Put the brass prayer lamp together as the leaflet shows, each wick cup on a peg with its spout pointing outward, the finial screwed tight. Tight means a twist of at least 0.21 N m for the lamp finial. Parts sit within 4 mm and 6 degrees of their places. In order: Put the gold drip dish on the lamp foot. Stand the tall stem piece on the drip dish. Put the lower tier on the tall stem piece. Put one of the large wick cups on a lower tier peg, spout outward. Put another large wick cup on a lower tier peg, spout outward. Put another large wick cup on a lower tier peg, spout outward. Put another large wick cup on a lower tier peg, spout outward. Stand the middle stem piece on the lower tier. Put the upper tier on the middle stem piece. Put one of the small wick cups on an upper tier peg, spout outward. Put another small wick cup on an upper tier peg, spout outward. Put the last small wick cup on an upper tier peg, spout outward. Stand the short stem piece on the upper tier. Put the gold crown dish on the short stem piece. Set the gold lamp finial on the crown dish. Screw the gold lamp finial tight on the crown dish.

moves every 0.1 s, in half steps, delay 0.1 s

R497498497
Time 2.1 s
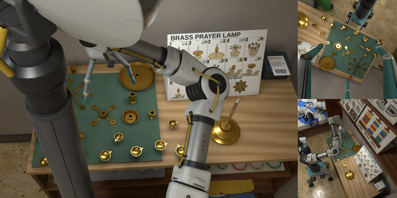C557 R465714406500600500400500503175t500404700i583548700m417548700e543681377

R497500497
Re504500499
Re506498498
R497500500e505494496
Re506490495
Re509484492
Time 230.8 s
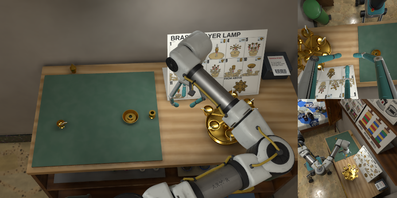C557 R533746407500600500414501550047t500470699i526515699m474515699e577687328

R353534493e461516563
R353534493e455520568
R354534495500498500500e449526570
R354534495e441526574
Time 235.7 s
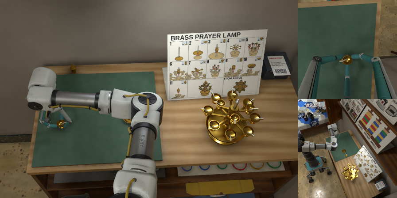C557 R413789404500600500412500548029t500479699i518511699m482511699e501713375

R499472498t500508498i490494497m510494497
R499462498t500506499i492495498m508495498
R499458498t500505499i493496498m507495498
R497462497m506495498
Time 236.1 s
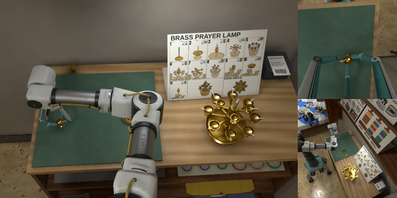C557 R413785404500600500412500548027t500480699i517510699m483510699e501712376

R497472497t500504499i495498499m504496498
Rt500503499i497498499m503497498
Rt500502500i498498500m503498499
hold
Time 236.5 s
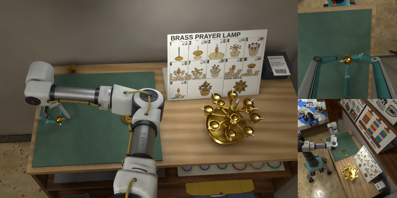C557 R413781404500600500412500548028t500480699i517511699m482510699e501710376

Rt500504499i495497499m506497499
Ri496497499m505497499
Rt500503499i497498499m503498499
Rt500501499i498499499m501498499
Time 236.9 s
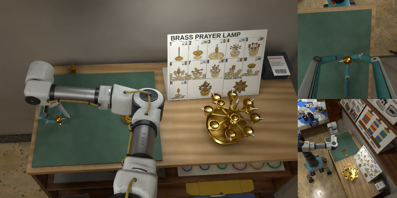C557 R413781404500600500412500548028t500480699i518510699m482510699e501710376

R507496499i499500500m500499500
R523492502t500501500
R553482508500498500500t500504499i495497498m505497498e552484497
R588474513500494500500t500508499i491494497m510494497
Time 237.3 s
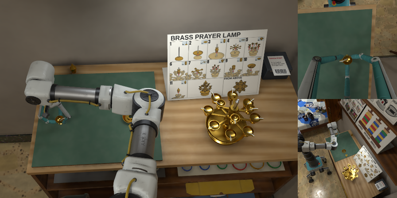C557 R415780405500600500412500548030t500479699i518511699m481510699e504709376

R618466518500488500500t500507498i492494497m509495497
R634462520500478500500i493495498
R643458520499470498500t500504499i495496499m506497499
R644456522499464498500t500503499i496497499m504497499
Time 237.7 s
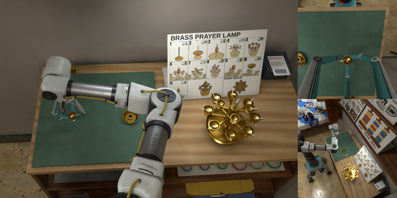C557 R430776407499600500410499543027t500480699i517510699m483510699e517706374

R645456524499460498500e611464459
R644458522499458498500t500502500i497498499m503497499e609462453
R644458522500458500500m502498499e605462448
R644458522502458499500e595466446
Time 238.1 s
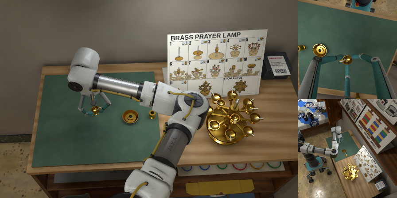C557 R454770411500600500403500523028t500479699i518510699m482510699e535701368

R644458522500458500500i498498499e591470441
R644458522500458497500t500502500i499499500m501499500e584468442
R645456524499458498500t500501500i500499500
R644456522500458497500
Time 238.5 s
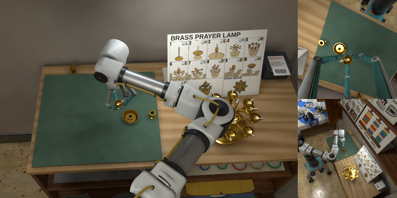C557 R477764415499600500400499501029t500479700i518510699m482510699e550696359

R644456522499456498500m500499500
R646456521502456499500i500500499
R646458521499456498500t500501500m501500500
R646458521500458497500
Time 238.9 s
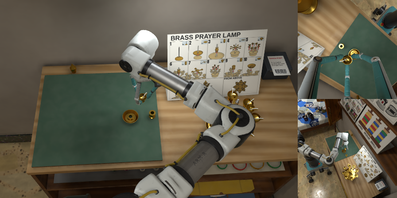C557 R500757419500600500403500477030t500479700i519510699m481510699e560691350

R644458522500458497500e539474453
R644456519502458499500i500500501m500499500
R646456515500458500500
R647458512500458500500
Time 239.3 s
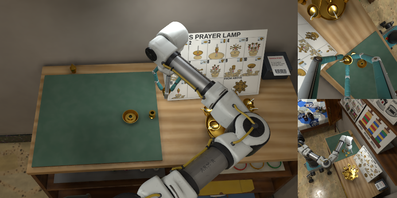C557 R523751423500600500410500455030t500479700i519511699m481511700e567688343

R645458511500462500500
R647458507500468497500
R646456500500478497500m501500500
R647456491
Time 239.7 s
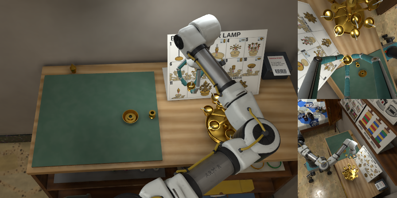C557 R546745426499600500422499438031t500479700i519511700m481511700e571685337

R643458479502494499500
R638460470e519486469
R625466463t500500499e519482472
R605476464e515486477
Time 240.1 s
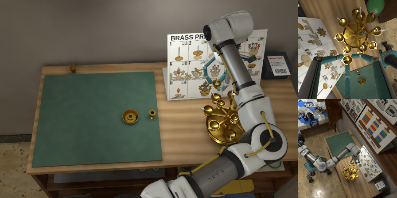C557 R570739424499600500426500433031t500479700i519511700m481511700e574684333

R577486471
R552498478t500501500i499499499m501499499
R528504487t500503499i496498498m504497498
R512508493t500504499i495497498m505497498
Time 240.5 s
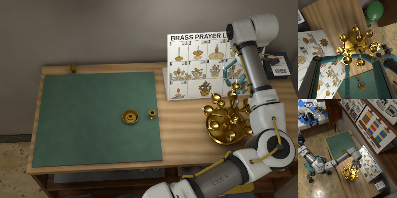C557 R585736420499600500426500433031t500479699i519511700m481511700e576682328

R503508495499500498500
R500504497
Rt500504499i495497499m505497499
hold
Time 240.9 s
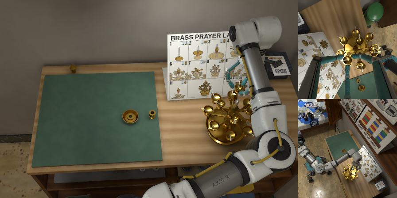C557 R587738419500600500426500433028t500480699i518510699m482511699e577682328

Rm506496499
hold
Rm505497499
Rt500503499i496498499m504498498
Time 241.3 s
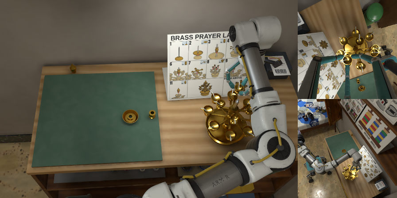C557 R587738419500600500426500433028t500480699i518510699m483510699e576682328

hold
Rt500503500m503498499
Rm504497499
Rt500504499i495497498m505496498
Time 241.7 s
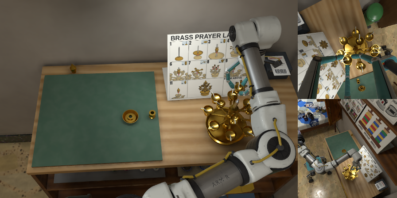C557 R587738419500600500426500433028t500480699i518510699m482511699e576682328

R496496495i496497499m505497499
Rt500503499i497498499m503498499
Rt500502500i498499500
hold
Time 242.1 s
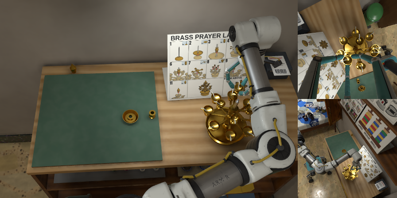C557 R586738419500600500426500433028t500480699i518510699m482511699e576682328

R497496497
Rm502498499
Rt500501500i499499500m501499500
R497498497m500499500
R497508497501502502500i500499500
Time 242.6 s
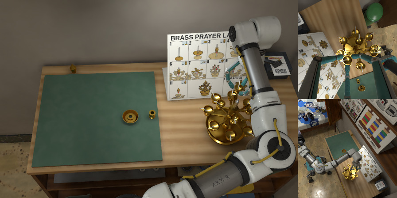C557 R586738419500600500426500433029t500479700i519511700m482511699e577682328

R497520497501504502500t500501500
R497530497501506502500m501500500
R497534497i500500499
R496532498500504500500i500501500
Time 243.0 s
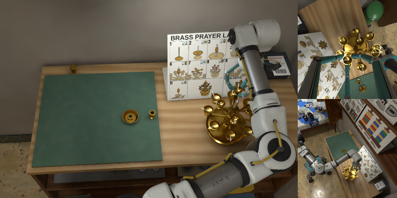C557 R586741419499600500424500435030t500479700i519510700m482511699e577683327

R497526497m500499500
R496520498t500500499
R497514497
R497508497
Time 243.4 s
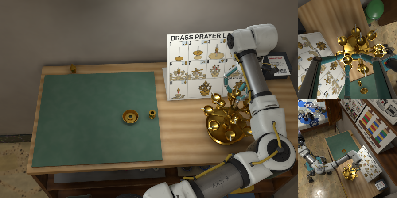C557 R586746419499600500423499436031t500479699i519511700m481511700e577684327

Rt500502500i497498499m503499499
Rt500504499i495497498m505497498
hold
Rt500504499
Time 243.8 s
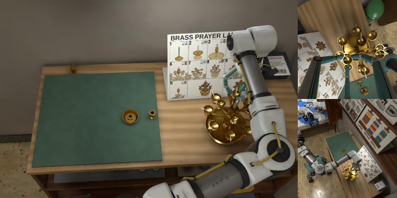C557 R586747419499600500423499436029t500480699i518511699m482510699e577685327

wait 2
Rt500502500i498499500m502499500
Rt500499500i500499500m500499500
Ri501500500m499500500
Rt500498500i501501500m499501500
Rt500498500i502502500m498502500
Rt500497500i503502500m497502500
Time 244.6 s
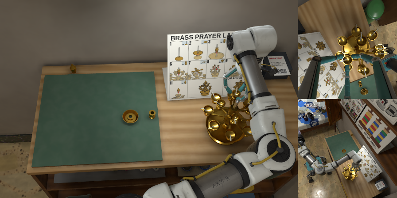C557 R586747419499600500423499436032t500478699i519511699m481511699e577685327

Rt500495500i504502500m496502500
Rm496502500
Rt500497500i502501500
hold
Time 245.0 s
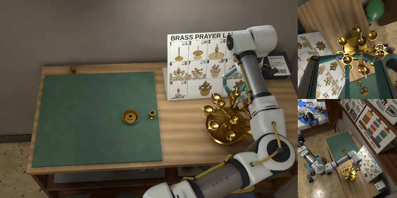C557 R586747419499600500423499436041t500473699i523514699m477514699e577685327

R497486497i501500500
R497470497i501500500
R493446501
R485420507
R468414524
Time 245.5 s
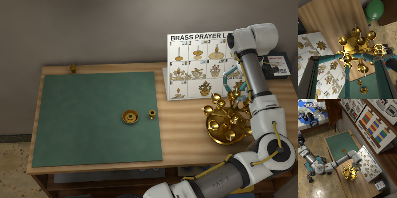C557 R586744419499600500423499436043t500472699i524514699m476514699e577684327

R446430541
R424466559t500502500i497498500m503498500
R407506573t500506499i492495498m508495498
R396536574500502500500t500501500i498499500m502499500e451508570
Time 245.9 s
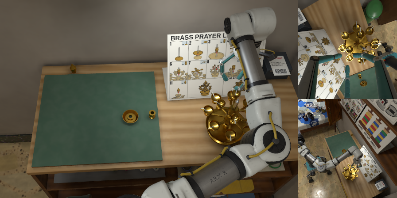C557 R580733424499600500424500436042t500472699i524514699m476514699e573682334

R385558568t500498501i502502501m497501501
R380568549502502499500t500497501m495503501
R373574528502502499500
R374578507
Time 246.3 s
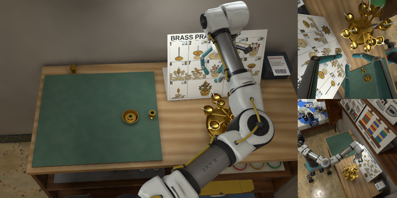C557 R563740436499600500423499436040t500473700i523513700m477513700e566683344

R372578488
R374576471501502502500e502528496
R375574457
R377574447
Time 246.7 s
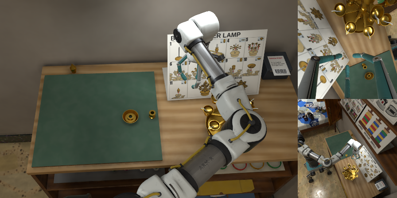C557 R543753436500600500422500437041t500473700i523514700m476514699e564689346

R378574442
R381574439
R385572441
R397566447
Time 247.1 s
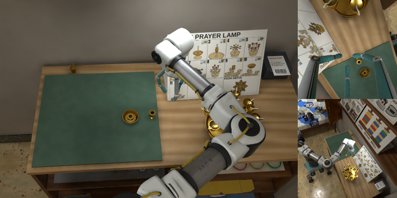C557 R524765428500600500422500437041t500473700i523514700m476514699e565693345

R415558456
R438548468
R462536479
R480526488
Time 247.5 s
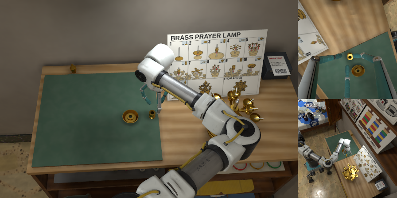C557 R510775421500600500422500437041t500473700i523514700m476514699e564698346

R492518493500502500500
R495510497
R497506497
hold
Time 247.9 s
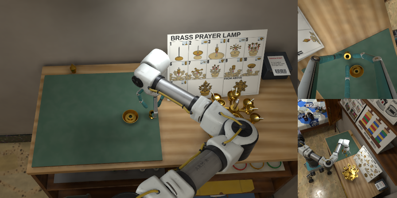C557 R508779419500600500422500438041t500473700i523514700m476514699e563700346

hold
hold
hold
R499508498
R499522498
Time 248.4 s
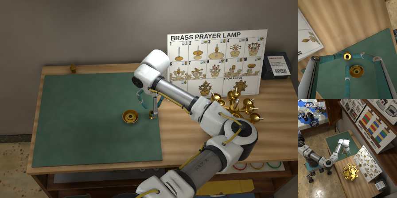C557 R508780419500600500421500438041t500473700i523514700m476514699e563700346

R499536498e497508500
R497542497t500503500i497498500m502499500
R497534497t500509500i495497500m507496500
R497524497t500505500m509495500
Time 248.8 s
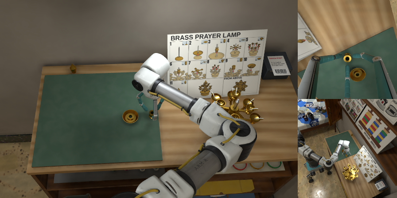C557 R508786419500600500421500438038t500475700i522513700m477513699e563701346

R499514498t500505500i495497500m504498500
Rt500504500i495497500m504498500
Rt500506499i494496498m505497499
Rt500511496i488493495m513492495
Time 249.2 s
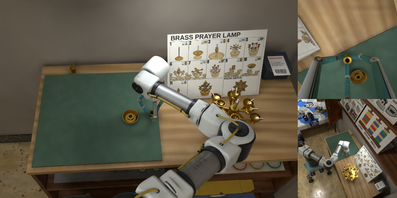C557 R508788419500600500421500438024t500482700i516509700m484509699e562702346

Rt500515494i482489492m518489492
Rt500513496i485491494m516491494
Rt500513496i484490494m516490494
R497494497t500514495i482489492m518489492
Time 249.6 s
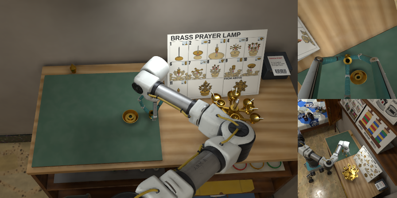C557 R508789419500600500421500438020t500484699i515509699m486509699e562702346

R497490497
R499484498
R499472498i481490492m519489492
R499460498
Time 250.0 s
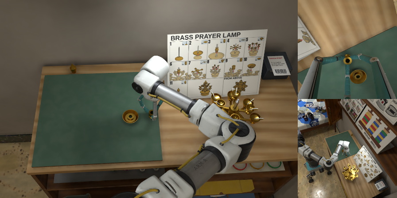C557 R508787419500600500421500438020t500484698i514508699m485509699e562702346

R497456497
R497458497
R497470497
R499482498
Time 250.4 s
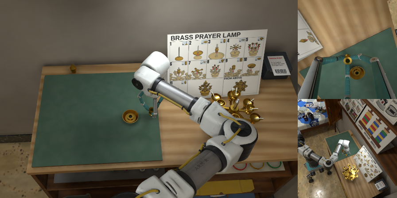C557 R508781419500600500421500438020t500484698i514509699m486509699e563700346

hold
hold
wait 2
R510488500
R524478501
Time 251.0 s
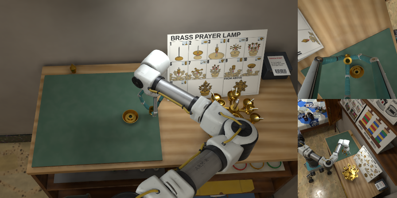C557 R508780419500600500421500438020t500484698i514509699m486509699e563700346

R553456506
R578440507
R597424509
R607416505
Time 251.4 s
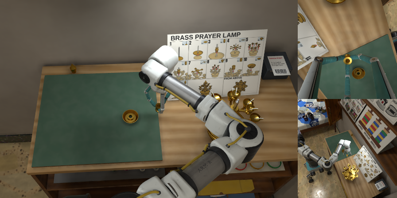C557 R518773421500600500421500438020t500484698i514509699m486509699e567696342

R611412503
R612410502e529460463
R613410496i481490493m520488492
R612410492
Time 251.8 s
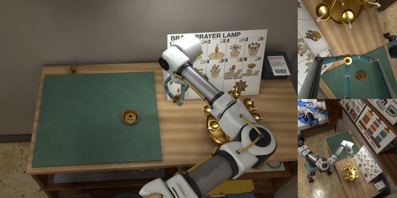C557 R534761422499600500422500438020t500484698i514509699m486509699e571692337

R611410487499500498500
R611410482
R608410474
R606410465
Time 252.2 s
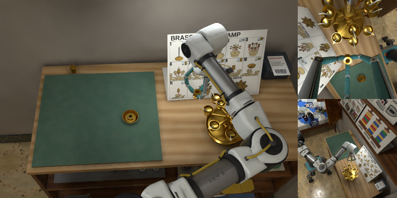C557 R552747420500600500421500438020t500484698i514509699m486509699e574687332

R604412457
R602414451
R600420445
R592428446
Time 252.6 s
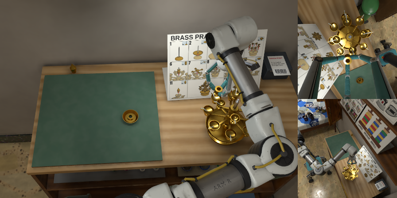C557 R569734414500600500422500438020t500484698i514509699m486509699e578683325

R579446451t500513496i480491492m520488491
R564466461
R543488473
R526502484
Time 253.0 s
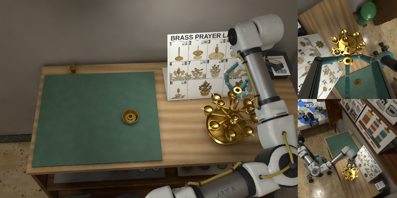C557 R582726407500600500422500438020t500484698i514509699m485509699e581681319

R511508491
R502508496
hold
hold
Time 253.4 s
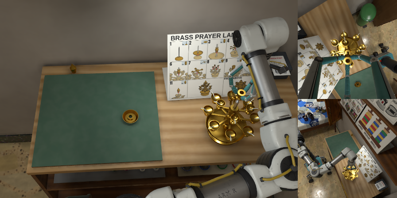C557 R584728406500600500422500438020t500484698i514509699m485509699e581682317

R497498497500500500500
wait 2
R497504497
R496510495
R496516495
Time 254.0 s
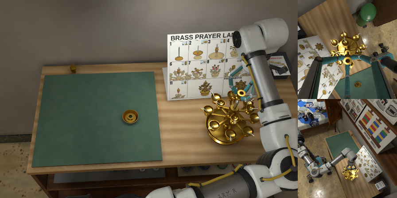C557 R584729406500600500422500438020t500484698i514509699m485509699e581682317

R497518497
R497520497
R497522497
R497522497
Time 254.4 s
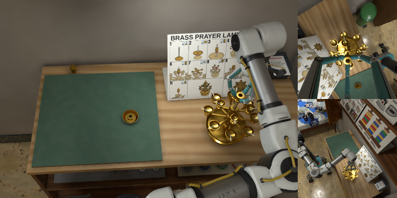C557 R584732406500600500422500438020t500484698i514509699m485509699e582682316

R497524497
R497532497
R496540498i481490493m521489491
R497544497
